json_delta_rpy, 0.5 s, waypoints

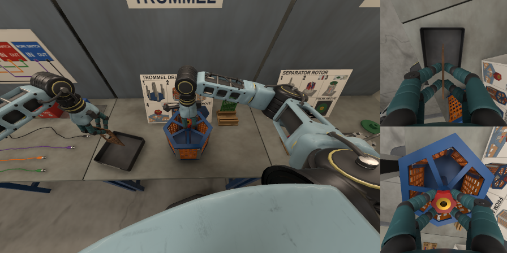R 438 -125 228, -1 0 -100, 99 -14 -1, 22, tips 19 -19 130, 19 19 131, -19 17 130, -19 -17 130. L 521 239 241, 0 0 -100, 83 -56 0, 0, tips 19 6 131, 19 -8 131, -19 -8 130, -19 6 130. Base. Camera 122 -24 694, 52 -18 -83, -33 -94 0

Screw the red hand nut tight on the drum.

{"right": {"position": {"x": 0.5, "y": 1.3, "z": -0.1}, "rotation": {"roll": 0.1, "pitch": -0.4, "yaw": -19.0}, "grip": 0.06, "thumb": {"thumb_x": -0.6, "thumb_y": 18.6, "thumb_z": -7.8}, "index": {"index_x": 0.0, "index_y": -28.7, "index_z": -14.0}, "middle": {"middle_x": 0.0, "middle_y": -26.8, "middle_z": -13.8}, "ring": {"ring_x": 0.0, "ring_y": 26.6, "ring_z": -12.8}}, "left": {"position": {"x": -0.1, "y": 0.7, "z": 0.0}, "thumb": {"thumb_x": 0.0, "thumb_y": -13.9, "thumb_z": -6.8}, "index": {"index_x": 0.0, "index_y": 22.1, "index_z": -12.1}, "middle": {"middle_x": 0.0, "middle_y": 23.7, "middle_z": -13.9}, "ring": {"ring_x": 0.0, "ring_y": -20.2, "ring_z": -12.1}}, "base": {"forward": 0.1, "left": 0.0, "turn_left": 0.0}}
